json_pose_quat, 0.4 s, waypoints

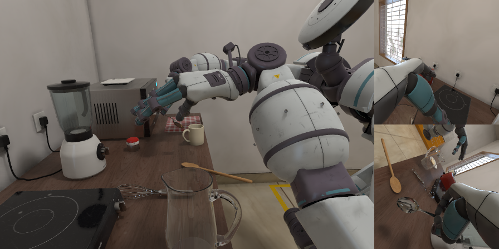R 746 -231 204, 51 10 -85, -2 99 11, 0, tips 24 44 133, 28 65 135, 9 56 81. L 685 243 331, 71 -28 -64, -56 -77 -29, 119, tips 21 13 152, 30 -130 154, 6 -130 154. Camera 628 753 467, 1 -95 -31, -100 1 -4
{"right": {"position": [0.746, -0.231, 0.204], "rotation": [0.264, 0.007, 0.963, 0.053], "gripper": 0.000, "thumb": [0.024, 0.044, 0.133], "index": [0.028, 0.065, 0.135], "middle": [0.009, 0.056, 0.081]}, "left": {"position": [0.685, 0.243, 0.331], "rotation": [0.004, -0.841, 0.337, -0.423], "gripper": 0.119, "thumb": [0.021, 0.013, 0.152], "index": [0.030, -0.130, 0.154], "middle": [0.006, -0.130, 0.154]}}

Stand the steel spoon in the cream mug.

{"right": {"position": [0.663, -0.312, 0.230], "rotation": [0.451, -0.106, 0.881, 0.095], "thumb": [0.025, 0.047, 0.132], "index": [0.029, 0.063, 0.134]}, "left": {"rotation": [0.004, -0.842, 0.336, -0.422]}}
